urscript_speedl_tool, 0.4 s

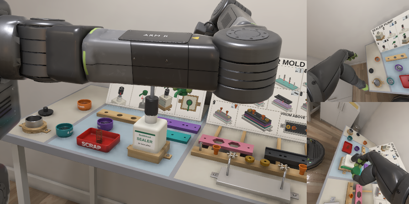R 93 264 805, 0 100 0, -78 0 63, 23, tips 15 26 124, 24 64 125, 7 65 125, -10 42 56, -22 42 51. L -312 44 1026, 0 100 0, -2 0 -100, 96, tips 15 12 123, 21 -106 124, 4 -106 125, -13 -107 122, -28 -104 102. Camera 516, 2 36 93, 100 -5 0

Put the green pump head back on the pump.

speedl(in_tool([-0.012, 0.136, -0.046, 0.00, 0.00, -0.07]), a=5) # right
rq_move(234) # right
set_thumb([0.000, 0.000, 0.000]) # right
set_index([0.000, 0.000, 0.000]) # right
set_middle([0.000, 0.000, 0.000]) # right
set_ring([0.000, 0.000, 0.000]) # right
set_little([0.000, 0.000, 0.000]) # right
speedl(in_tool([0.000, -0.001, 0.000, 0.00, 0.00, 0.00]), a=5) # left
rq_move(0) # left
set_thumb([0.000, 0.000, 0.000]) # left
set_index([0.000, 0.000, 0.000]) # left
set_middle([0.000, 0.000, 0.000]) # left
set_ring([0.000, 0.000, 0.000]) # left
set_little([0.000, 0.000, 0.000]) # left
